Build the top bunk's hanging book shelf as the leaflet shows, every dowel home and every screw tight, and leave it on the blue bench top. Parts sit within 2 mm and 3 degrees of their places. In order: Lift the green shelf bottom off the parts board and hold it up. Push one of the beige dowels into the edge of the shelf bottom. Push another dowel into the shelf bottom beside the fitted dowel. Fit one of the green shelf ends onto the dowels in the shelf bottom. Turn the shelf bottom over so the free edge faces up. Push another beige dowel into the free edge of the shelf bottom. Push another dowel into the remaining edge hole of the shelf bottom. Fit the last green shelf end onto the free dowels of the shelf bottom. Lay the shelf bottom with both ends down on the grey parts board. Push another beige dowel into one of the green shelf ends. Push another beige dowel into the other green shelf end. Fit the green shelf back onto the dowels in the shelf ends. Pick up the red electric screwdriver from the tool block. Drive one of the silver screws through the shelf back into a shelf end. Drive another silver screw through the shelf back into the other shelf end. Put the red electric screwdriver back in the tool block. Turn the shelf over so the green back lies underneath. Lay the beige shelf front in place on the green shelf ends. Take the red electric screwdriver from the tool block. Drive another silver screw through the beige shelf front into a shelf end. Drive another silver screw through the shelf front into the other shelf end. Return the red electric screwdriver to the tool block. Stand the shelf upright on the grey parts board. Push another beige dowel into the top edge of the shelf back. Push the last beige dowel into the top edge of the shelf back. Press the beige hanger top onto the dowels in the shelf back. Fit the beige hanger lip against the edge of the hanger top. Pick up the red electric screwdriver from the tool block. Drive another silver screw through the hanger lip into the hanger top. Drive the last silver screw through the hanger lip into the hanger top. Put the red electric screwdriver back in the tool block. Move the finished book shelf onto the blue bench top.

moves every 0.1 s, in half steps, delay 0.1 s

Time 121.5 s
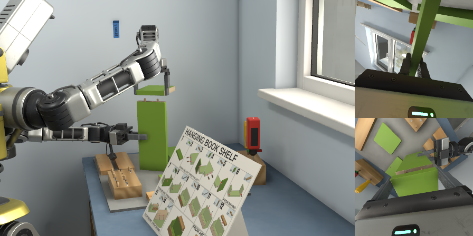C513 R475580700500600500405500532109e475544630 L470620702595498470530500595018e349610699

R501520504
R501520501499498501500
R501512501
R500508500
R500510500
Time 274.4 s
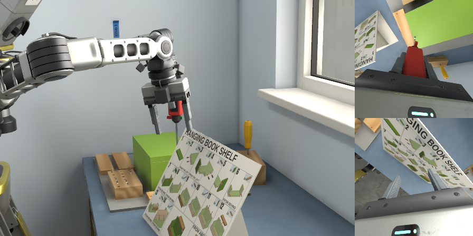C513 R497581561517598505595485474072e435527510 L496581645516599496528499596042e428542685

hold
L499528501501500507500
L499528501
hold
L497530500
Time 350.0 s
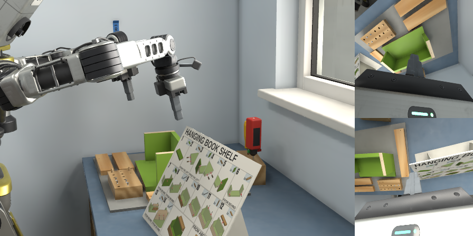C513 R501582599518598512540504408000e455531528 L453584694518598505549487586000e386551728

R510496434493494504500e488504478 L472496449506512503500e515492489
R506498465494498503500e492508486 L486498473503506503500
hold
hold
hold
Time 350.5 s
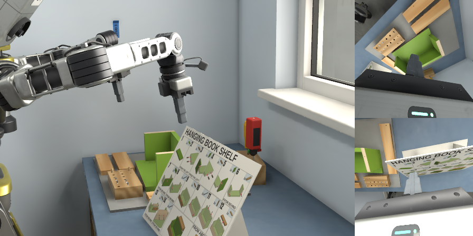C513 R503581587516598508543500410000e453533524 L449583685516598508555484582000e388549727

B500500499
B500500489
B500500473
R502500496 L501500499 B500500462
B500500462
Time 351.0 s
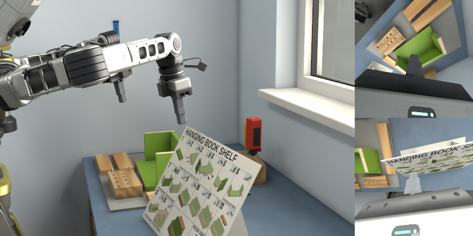C513 R502581580516598506538500407000e447533518 L452583681516598507560485579000e396550725

B500500475
hold
R500500506
hold
R500500500
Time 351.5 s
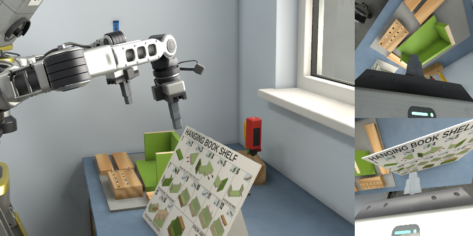C513 R500581571517598506532500405000e443533514 L457583675517598506564485575000e401550723

hold
hold
hold
R499500514499490499540
R500500530496478498540
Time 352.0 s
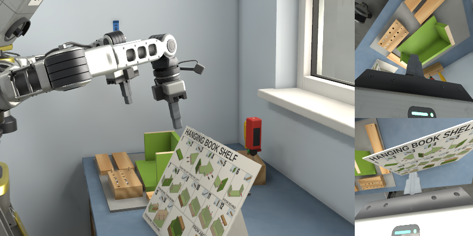C513 R500581572517598506535499406007e443533515 L456583675517598506564485575000e401550723

R499500550494464500540
R499500566493454498537
R498500581490442498500 L501500501500502500500
R499500591489434497500
R500500595489432497500
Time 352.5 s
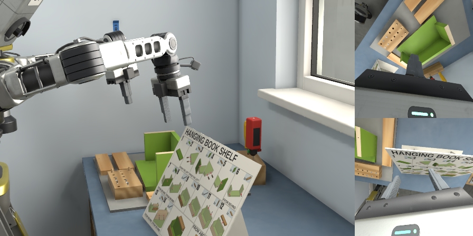C513 R500580590516599505573492432074e451530527 L457583675517598506565485575000e401550723

R499500593489432497500e528486575
R499500593490432498500
R499500593492432497500
R499500593490432495500 L500500500
R499502591489432497500
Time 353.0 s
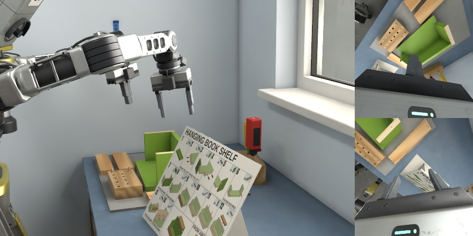C513 R499581616515599505598485490074e458528549 L457583675517598506565485575000e401550723

R498512581489432497500
R499526566489432497500
R499546547492432497500
R500564530492430497500
R500578511492430497500
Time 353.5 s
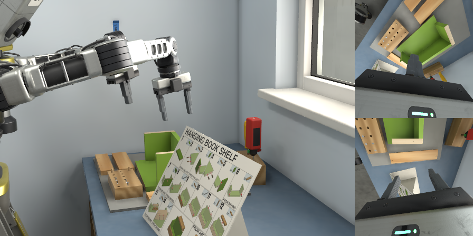C513 R499590632514599505584485553074e461534564 L457583675517598506565485575000e401550723

R500588500490432498500
R499594496490432498500e507538502
R500594494490432498500
R499594496490430498500
R500594497492430497500
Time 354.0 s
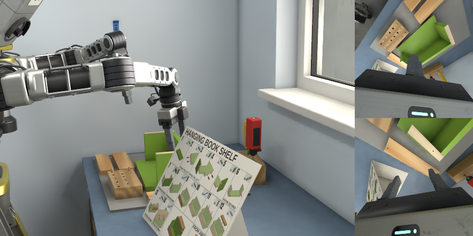C513 R499615631513599504535492593074e463546565 L457583675517598506565485575000e401550723

R500592497490432495500
R499588496492436497500
R500576497493446498500
R502564496493456498500
R500554497496472498500
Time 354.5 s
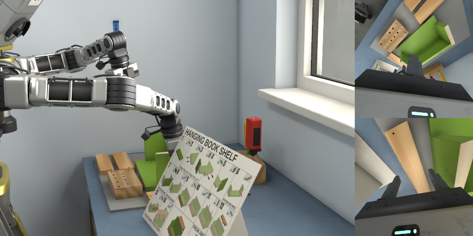C513 R499637630513599504481499598074e462557567 L457583675517598506565485575000e401550723

R500548500499488499500
R500530500499496499500
hold
hold
hold
R500500500
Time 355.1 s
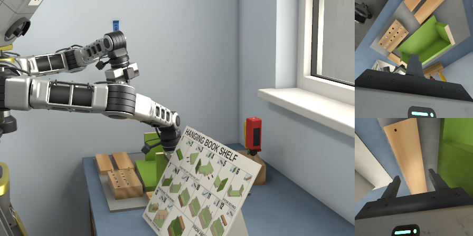C513 R499644630514599503475500597074e462561569 L457583675517598506565485575000e401550723

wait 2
R500516500 L503492500496506496540
R500530497501500501500 L507482499492514491540
R500536497 L511472498488522487540
R501530499 L514464495482530484540
R500520500 L517454495477540478529
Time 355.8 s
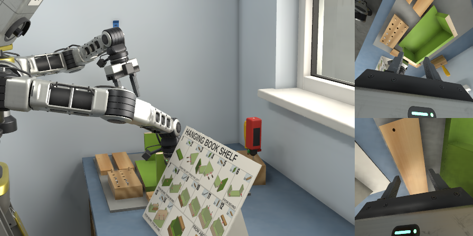C513 R499650630513599504475499597074e461565570 L459577674526596493574485565081e398550726

R500506500500500500460 L523448498474544472500
R500500500500500500460 L530452497474546466500
R500500500500502500460 L537460499476546462500
R500500500500502500490 L545470502479542460500
R500500500500500500490 L552478506479540457500
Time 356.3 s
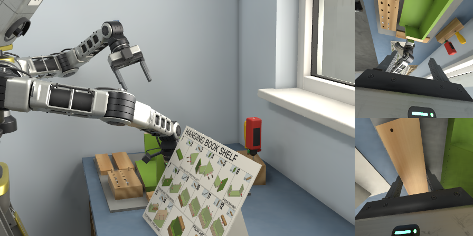C513 R499651630513599504476499597059e461566570 L468566674544580458589470535082e390556731

R500500500500500500490 L558486507479538454500
R500494500 L559490508481536452500
R500472500 L558492507482536451500
R501444501 L555494507484534450500
R501420504508502503500 L549504506484530450500
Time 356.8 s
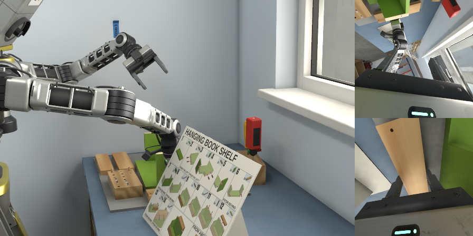C513 R499645630513599504476499597059e461562569 L483563676552548429577437514082e391569728

R498406507518506508500 L541514506484526450500
R495396510531510513500 L531522504486520453500
R494390514539514516500 L523522501489514461500
R494386517542514519500 L520518490493508474500
R494384517543514520500e494474443 L519514480496504487500e513512482
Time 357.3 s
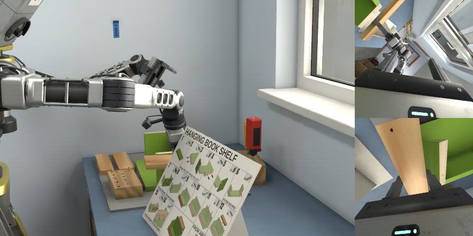C513 R498618633503595531487470594059e462553553 L491568676551519416551415512082e395581719

R495384515543514517500 L512506484500502494500
R495384515543514517500
R495384515542514519500 L499500499500500500500
R497384514542514519500 L500500500
R497382514543514517500
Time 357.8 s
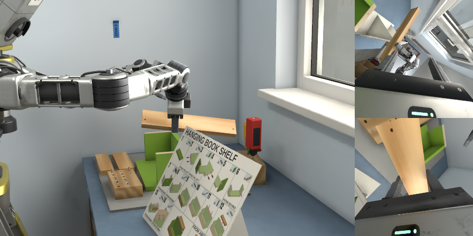C513 R497586637495575565507435576059e460550541 L493569674551517416549413512082e397582718

R495382515543514517500
R490384525546514520500e492498480
R484394539549514523500e496504487
R469422564548510526500
R455456585547506527500
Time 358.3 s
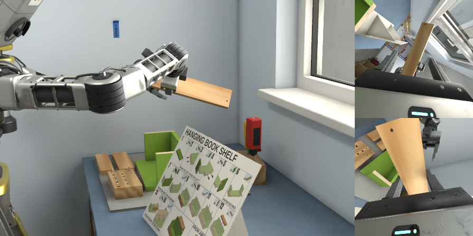C513 R493558646492540591530414540059e459551537 L493568674551517416549413512082e397581718

R453490587543502526500
R459512576539502524500
R471526551529500520500
R483528529519500512500
R492518512511500506500
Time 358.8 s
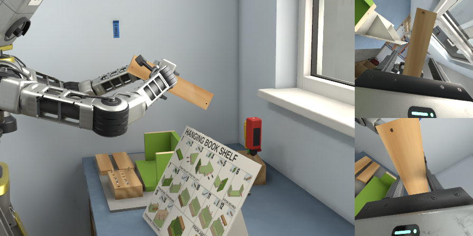C513 R483560663489508599548413513059e459569545 L493569674551517416549414512082e397582718

hold
hold
hold
hold
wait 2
R500500500 L509504483
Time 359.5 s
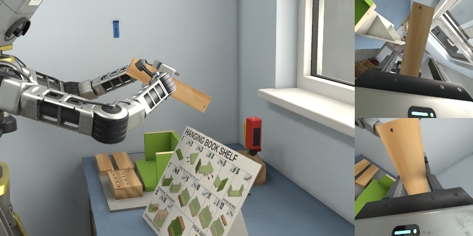C513 R483561664489507599549414511059e458570545 L493569674551517416549414512082e397582718

L520506465
L524506459
L523506466
L514504479500502500500
L505502493500502500460
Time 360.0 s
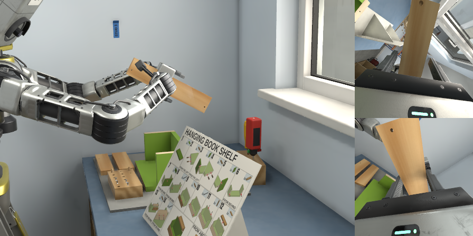C513 R483561664489507599549414511059e458570545 L498570666550517415549414512082e402582713

L500500500500500500460
L499500501501498501460
hold
L500500500500500500500
L500500500499500499460
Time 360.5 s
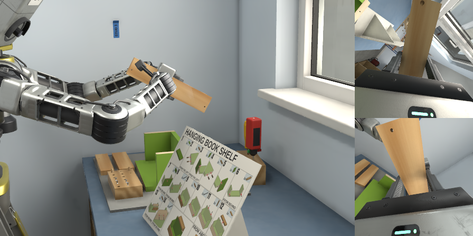C513 R483561664489507599549413511059e458570545 L498570666551518416549414511059e402582713

L500500500499500499490
L500498500500500500490
L500498500500500500490
hold
R499500501500500500523
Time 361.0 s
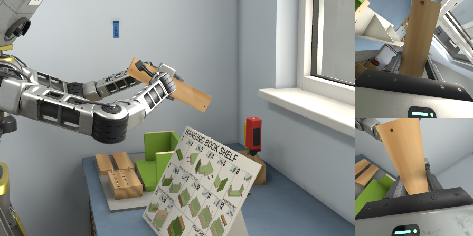C513 R483561664489507599549413511059e458570545 L498570666551518416549414511059e402582713

hold
hold
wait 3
R500500494
R503498470
R507496445499500501500
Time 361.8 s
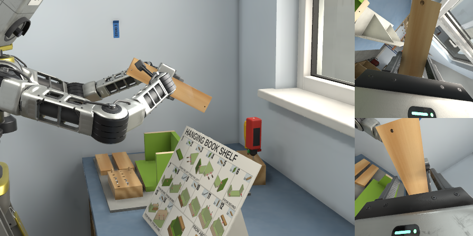C513 R483561663489507599549413511082e458570543 L498570666551518416549414511059e402582713

R506496427497502506500
R502494422497504511460
R490496430492512527460e476466424
R481498441486520540460e475442423 L501500501
R474498442481524550460e470426427 L510500507505498506500
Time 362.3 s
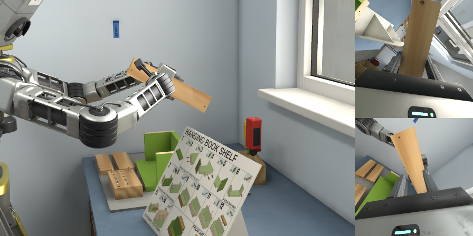C513 R483560645494511599562422512041e452563525 L498570666551518416549414511059e402582713

R470498438478526556473e463422431 L518502513512496513500
R466498433478528559500 L530506521520492522500
R469502436478530559500 L541512530527488529500
R487508463482530554500 L548512537533486535500
R505516490487532550500 L551512543535484538500
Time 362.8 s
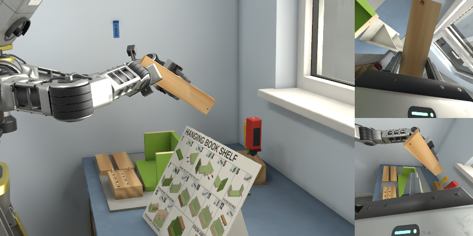C513 R475560628510530595594465502000e441545509 L506572671550541424564423501059e411567710

R512522508490530542500 L539514540534484534500
R515524513496528531500 L521516529527486527500
R513528518498524524500e512450527 L510518523523486522500
R515528519499524523500e510440532 L509518522522488521500
R516528518499524523500e511452533 L505520520523488519500
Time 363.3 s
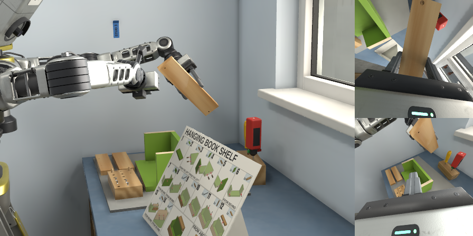C513 R478567631522541589598495478000e444532516 L513577680543572445583445493059e420550698

R514530515499524523500e516486526 L497524514522488518500
R515528516499524523500e522520521 L490528512523486517500
R515528519499524523500e525534518 L487530515523486517500
R516532518499528525500e526534525 L482534516525484518500
R522542524500536533500 L471550516533480524500
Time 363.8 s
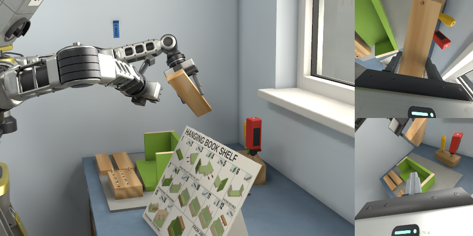C513 R482575636531547582589514458000e450535522 L511584684535588468592461494059e421548695

R526554531500546541500 L458568520543474531500
R527562535499550547500 L452574522548470535500
R527562535499550547500e534522572 L451570523548470535500e514506465
R523556531498546542500 L454560521544472530500
R516546526497538535500 L461548517537476526500
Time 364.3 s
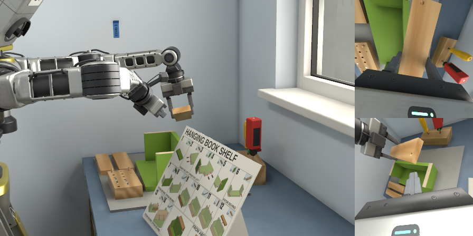C513 R489590644542562566553543427000e459543539 L500602690510599514599489509059e423551689

R512534519499528525500 L470542511529482520500
R508522512499518517500 L478540509521488514500
R503510506500510508500 L488540505511494509500
R501502501 L494538500503498503500
L499522499
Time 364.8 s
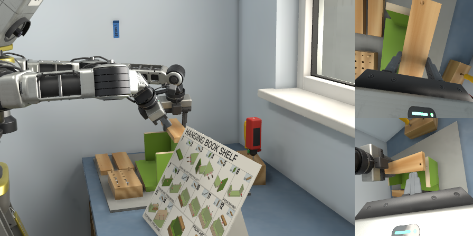C513 R491596648542570557529549418000e461545546 L494614692493594533598500520059e426557678

hold
L500500500500500500500
hold
hold
hold
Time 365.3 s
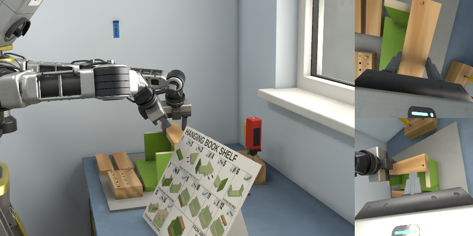C513 R491597648542570557529549418000e461545546 L494616692493594534598500520059e426558678

hold
L497506497
L493512498
L493514498500502500500
L497510500
hold
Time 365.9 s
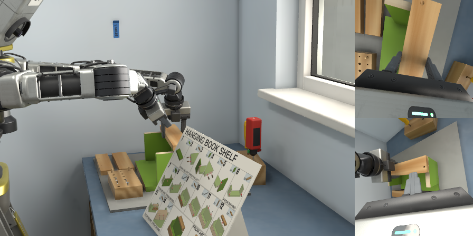C513 R491597648542570557529549418000e461545546 L493618692494594534598500519059e425559682

hold
hold
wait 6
L500500500500496500500
L499500501
L499502501500496500500
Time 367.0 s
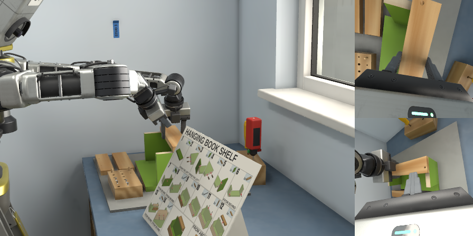C513 R491597648542570557529549418000e461545546 L493619692493594534598500521059e425559681

L499506501500498500500
hold
hold
hold
hold
hold
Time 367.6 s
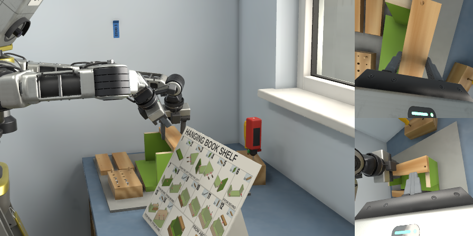C513 R491597648542570557529549418000e461545546 L492620692493594534598500522059e425560680

hold
hold
hold
hold
L501500501
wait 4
L500500500499500499521
hold
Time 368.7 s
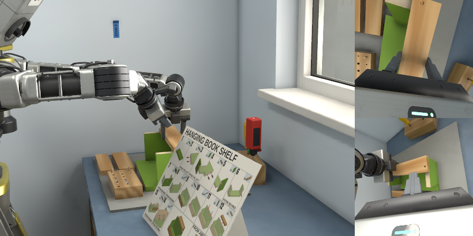C513 R491596648542570557529549418000e461545546 L493619692493594534598500522062e425560681

hold
L500500500
hold
hold
L500498500
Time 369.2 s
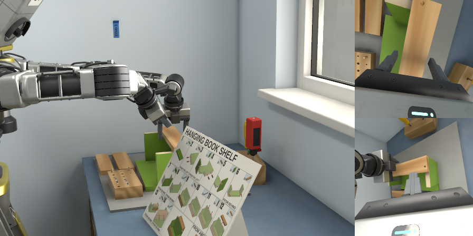C513 R491596648542570557529549418000e461545546 L492620692493594533598499522080e425560681

L500488500
L500474500
L500462500
L500456500
L500454500
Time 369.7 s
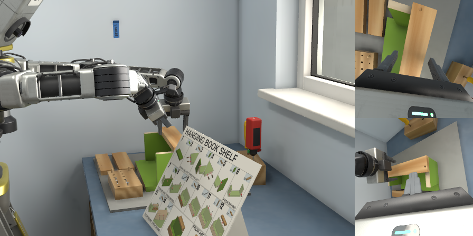C513 R491596648542570557529549418000e461545546 L492612692493594533598499522080e425556684

L500458500
L500474500
hold
hold
hold
L491488484496506498500
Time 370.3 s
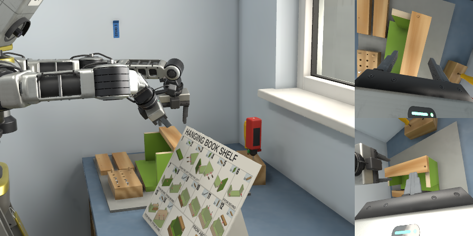C513 R491597648542570557529549418000e461545546 L492606692493594533598499522080e425553684

L480476467492514497500
Re500502500 L468460451488522492500e474480573
Re500500500 L462452438483526491500e472478570
L458446430481528491500e472480558
L456446429482530492500
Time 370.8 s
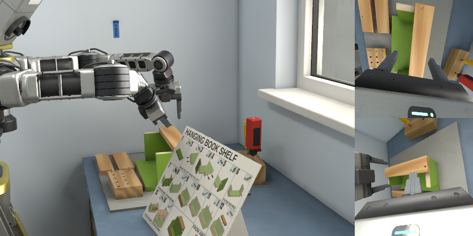C513 R491597648542570557529549418000e461545546 L485597681504597524600495505080e419549701

L455444430482530492500
L457448433482528492500
L467458446485522492500
L476472462490514495500
L487486480496508498500
